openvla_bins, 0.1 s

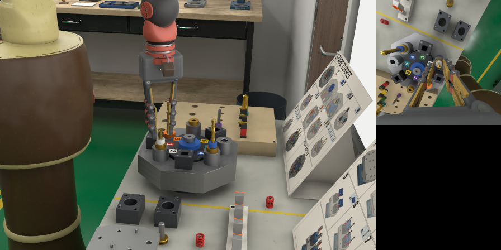R -63 4 1097, -1 91 41, -95 11 -28, 28. Base. Camera 572, 2 -91 -41

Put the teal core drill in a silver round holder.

134 120 133 128 128 128 54 128 128 128
